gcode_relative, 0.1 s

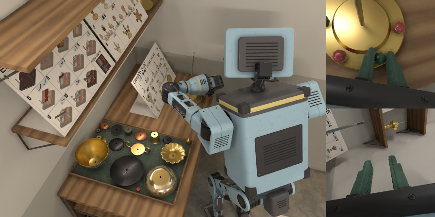R 477 -34 341, 62 70 34, -23 -25 94, 29. L 522 81 33, 48 23 -85, 44 -90 0, 20. Base. Camera -591 700 1274, 64 -21 -74, -32 -95 -1

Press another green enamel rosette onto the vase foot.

T2 G91 G1 X0.0 Y0.0 Z-1.0 A0.0 B0.0 C0.0 S0.0
